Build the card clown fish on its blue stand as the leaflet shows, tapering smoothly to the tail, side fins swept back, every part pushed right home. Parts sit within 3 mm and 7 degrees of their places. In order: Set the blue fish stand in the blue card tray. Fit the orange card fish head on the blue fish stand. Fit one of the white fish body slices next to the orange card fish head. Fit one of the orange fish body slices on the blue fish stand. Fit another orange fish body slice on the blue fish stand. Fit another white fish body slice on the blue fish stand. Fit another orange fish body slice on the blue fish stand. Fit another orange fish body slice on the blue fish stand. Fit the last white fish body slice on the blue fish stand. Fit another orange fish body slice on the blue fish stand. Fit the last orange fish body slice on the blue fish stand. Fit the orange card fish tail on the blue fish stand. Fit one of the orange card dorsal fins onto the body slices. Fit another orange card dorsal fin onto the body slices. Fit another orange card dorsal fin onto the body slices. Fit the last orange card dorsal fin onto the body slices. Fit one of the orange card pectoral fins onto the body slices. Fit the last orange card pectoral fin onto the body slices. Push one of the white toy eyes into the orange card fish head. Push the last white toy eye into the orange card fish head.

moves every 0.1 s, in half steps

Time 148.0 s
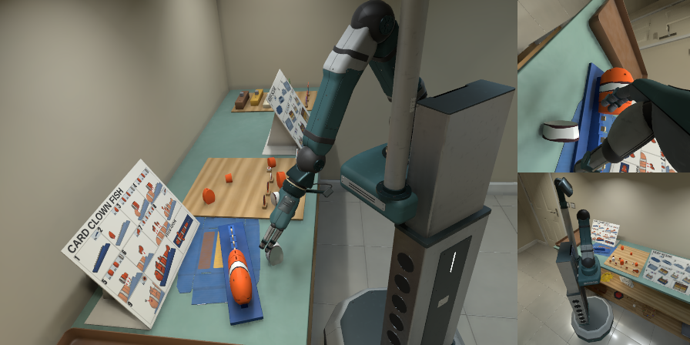C531 R496673452465589530454512412090t515494624i524599625m507599625e564545483

B496500488
B492500475
R500500500 B488500463
B485501452
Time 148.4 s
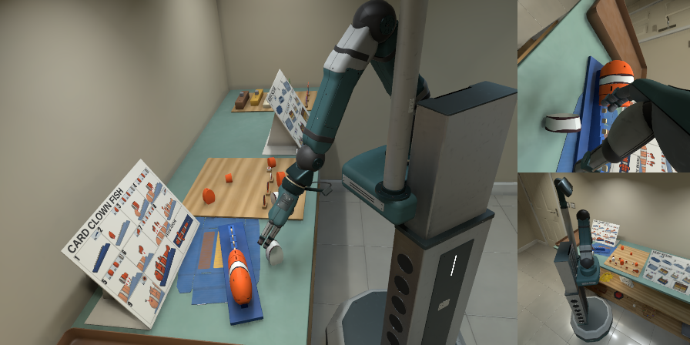C531 R495673457467589532448512415090t515494624i524599625m507599625e565545484

R499500502 B482501441
B479501434
B477502429
B476502425
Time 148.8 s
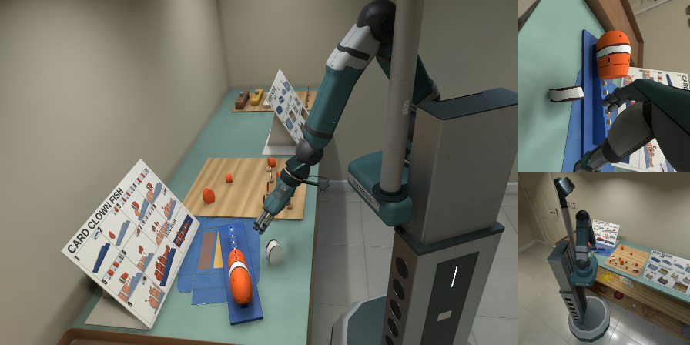C531 R494673471474588538433512427090t515494624i524599625m507599625e568545484

B476502425
B476502425
R502500501 B477502428
B479502434
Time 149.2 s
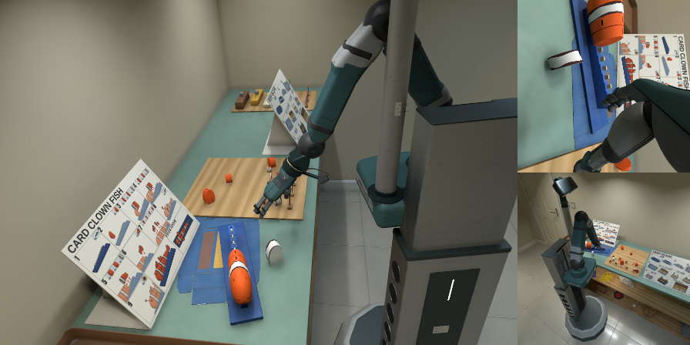C531 R497673488483589543418512444090t515494624i524599625m507599625e572545483

B482501442
B485501452
R500500500 B488501462
B491501473
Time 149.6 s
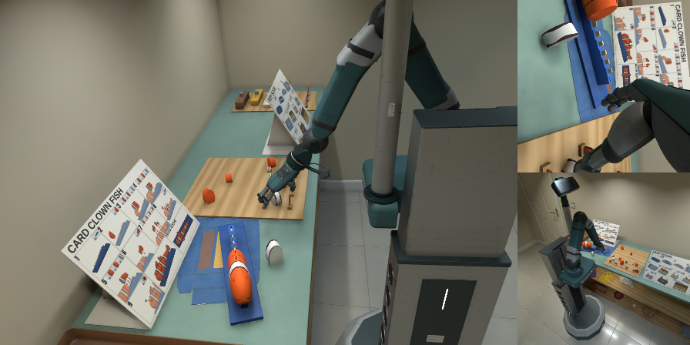C531 R501673498490589545410512457090t515494624i524599625m507599625e574545483

B495500486
R498500499 B495500496
B485500500
B471500500
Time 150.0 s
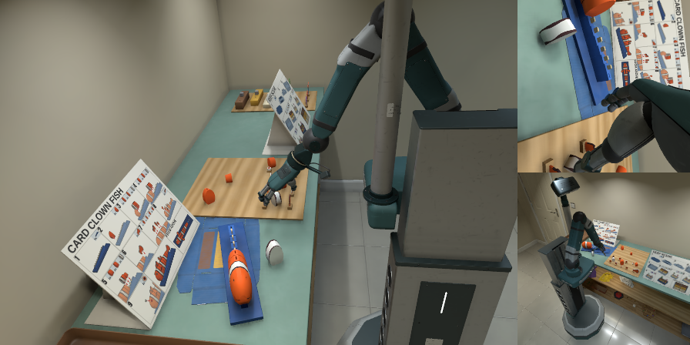C531 R501673498491589545409511459090t515494624i524599625m507599625e574545480

B457500501
B448500501
B443500501
B442500501
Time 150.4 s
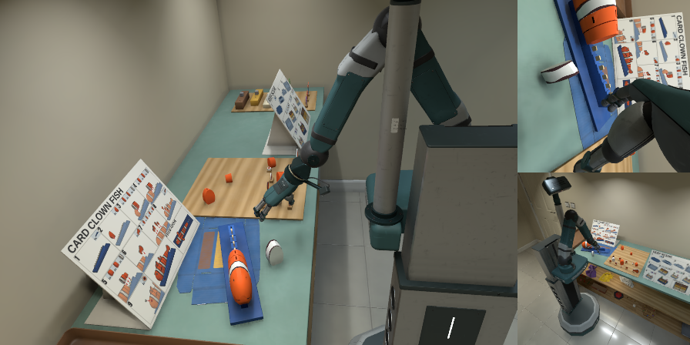C531 R498673477491589546409512459090t515494624i524599625m507599625e571545459

B446500500
B453500500
B465500500
B479500500
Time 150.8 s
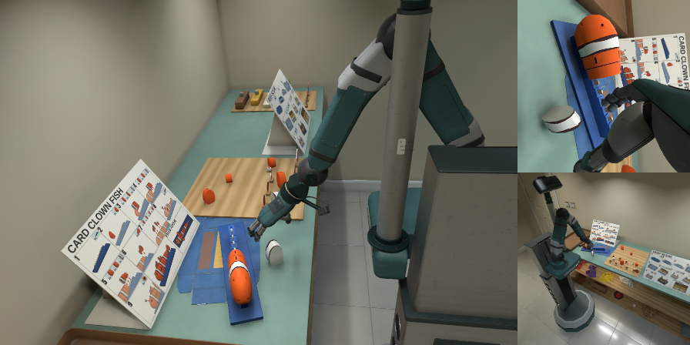C531 R494673456491588546409512459090t515494624i524599625m507599625e567545439

hold
hold
hold
hold
